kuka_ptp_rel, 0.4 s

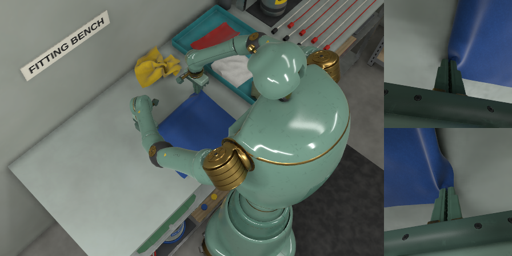R joints 72 13 -106 48 109 -73 -32, 559 -157 786, -8 0 -100, 100 0 -8, 2. L joints 53 10 -57 47 74 -95 -32, 558 155 780, -7 0 -100, -100 1 7, 2. Torso joints 402. Base. Camera -160 648 2330, 34 -36 -87, -72 -69 1

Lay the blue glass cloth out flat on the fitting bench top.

R: PTP_REL {A1 1.38, A2 0.47, A3 -3.22, A4 1.55, A5 0.06, A6 3.60, A7 0.35}
R: GRIP(4.5)
L: PTP_REL {A1 -0.26, A2 0.88, A3 -0.20, A4 2.16, A5 -0.69, A6 0.23, A7 1.10}
L: GRIP(4.6)
